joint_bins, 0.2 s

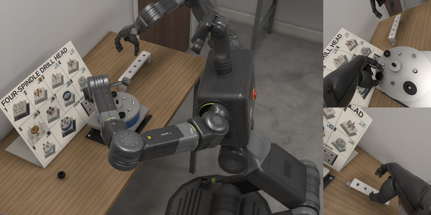R joints 126 52 -91 122 -102 94 -97, 472 -199 182, 0 1 -100, 97 -25 0, 59, tips 15 10 124, 24 84 125, 6 84 125, -10 40 66, -22 39 60. L joints 121 47 -100 107 104 -54 2, 495 100 131, 0 0 -100, -53 85 0, 5, tips -2 -32 124, 32 -60 126, 7 -44 75, -10 -41 67, -21 -40 60. Torso joints 179. Camera -45 1357 1391, 17 -71 -68, -97 -23 0

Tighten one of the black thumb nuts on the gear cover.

128 128 128 128 128 128 128 157 128 128 128 128 128 128 128 128 128 128 128 128 128 128 128 128 128 128 128 128 128 128 40 136 133 128 120 123 128 128 128 128 128 128 128 128 128 128 128
